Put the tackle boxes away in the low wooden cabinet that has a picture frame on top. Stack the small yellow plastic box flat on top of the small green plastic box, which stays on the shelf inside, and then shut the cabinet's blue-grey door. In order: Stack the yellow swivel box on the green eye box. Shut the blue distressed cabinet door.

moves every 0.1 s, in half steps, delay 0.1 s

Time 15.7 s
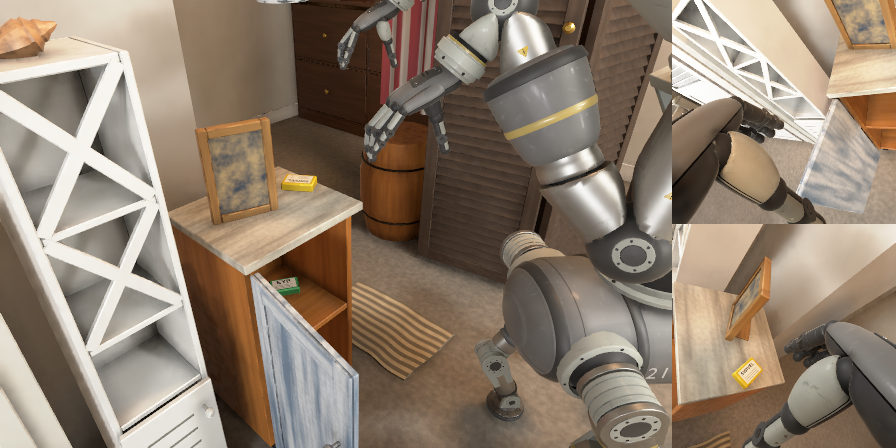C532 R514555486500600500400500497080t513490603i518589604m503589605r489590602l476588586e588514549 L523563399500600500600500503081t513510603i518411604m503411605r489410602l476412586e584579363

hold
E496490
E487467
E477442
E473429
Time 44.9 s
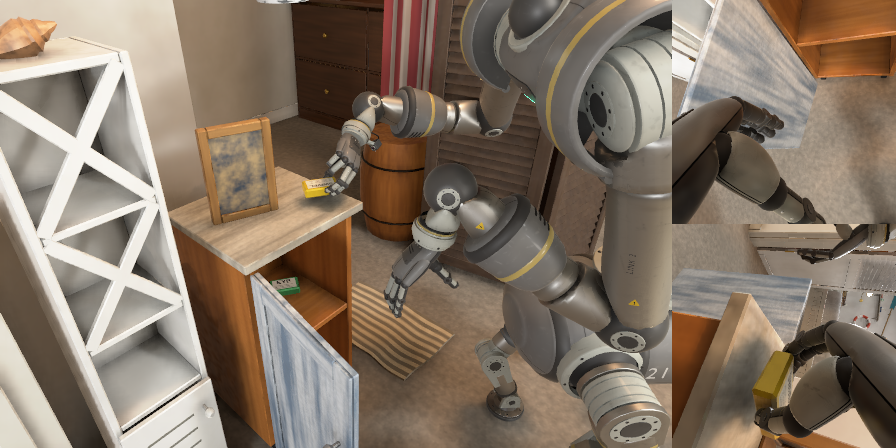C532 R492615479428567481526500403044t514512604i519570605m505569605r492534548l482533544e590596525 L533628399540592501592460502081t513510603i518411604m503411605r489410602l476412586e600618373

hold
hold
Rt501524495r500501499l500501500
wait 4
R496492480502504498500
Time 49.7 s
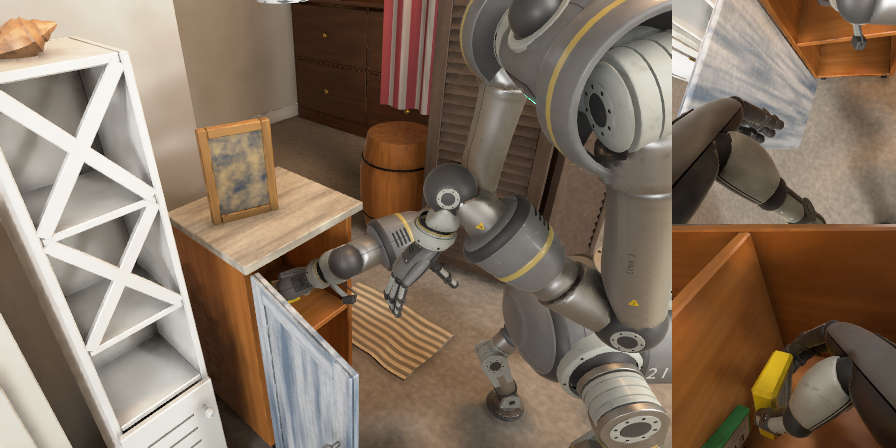C532 R467679461467568565413505450044t514512604i519570605m506569605r492536547l482535543e570620472 L533628399540592501592460502081t513510603i518411604m503411605r489410602l476412586e600618373

R492516528498512502500e483496514
R490518539498516502500e476496520
R490518545499518504500e474494520
R490520547499518504500e472494521
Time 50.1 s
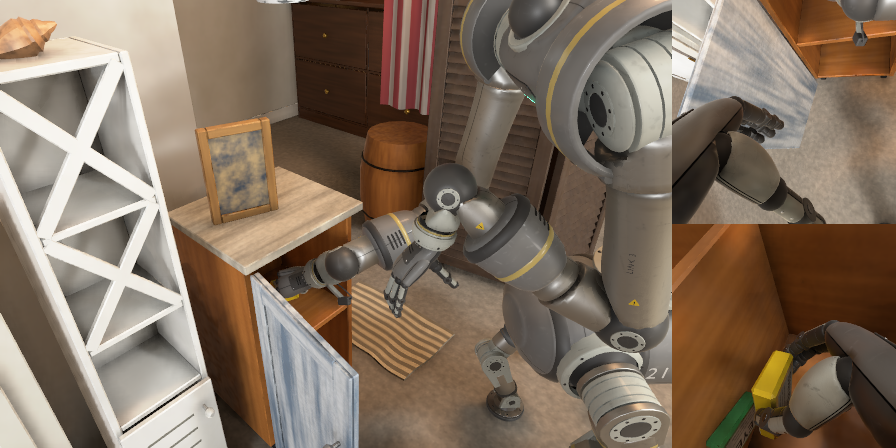C532 R465683469473568568408503460044t514512604i519570605m506569605r492536547l482535543e565619475 L533628399540592501592460502081t513510603i518411604m503411605r489410602l476412586e600618373

R489518543499518504500e471494519
R492514539498516502500e478496511
R494508528498512502500
R498504517
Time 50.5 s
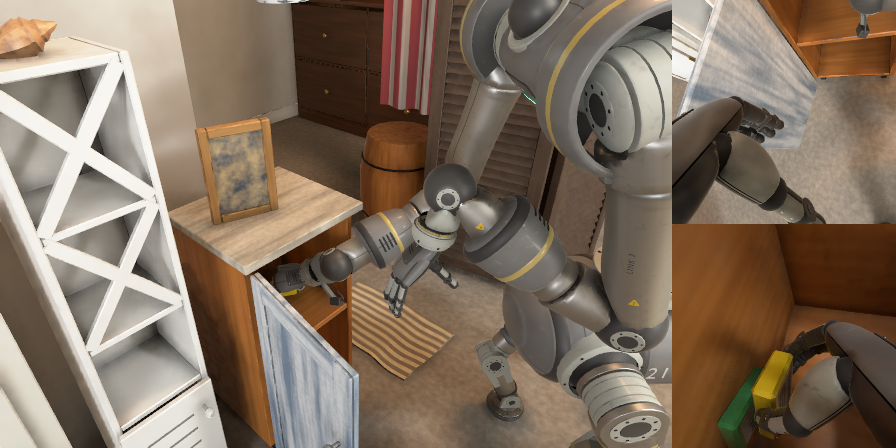C532 R464686478479568570404500472044t514512604i519570605m506569605r492536547l482535543e561618478 L533628399540592501592460502081t513510603i518411604m503411605r489410602l476412586e600618373

R499502504500502500500
hold
hold
R501502504502498502500
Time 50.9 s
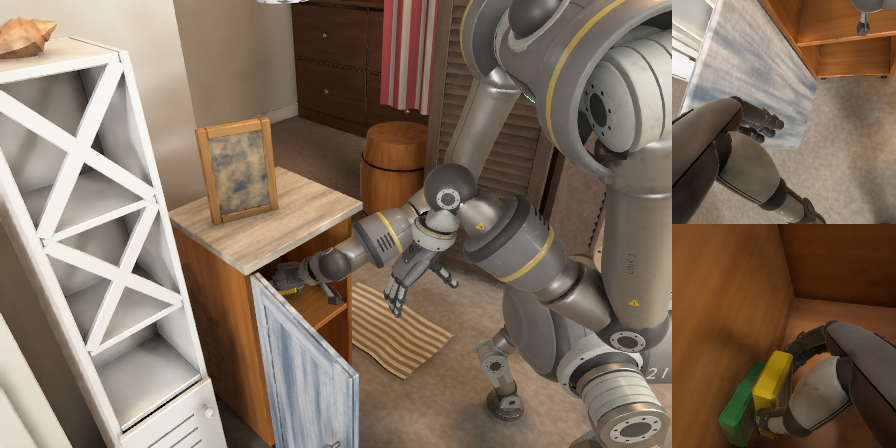C532 R464686478480568570404500472044t514512604i519570605m506569605r492536547l482535543e560618477 L533628399540592501592460502081t513510603i518411604m503411605r489410602l476412586e600618373

R502502508507496503500
R503504512507494503500
R501506512506494501500
R501508512506496501500
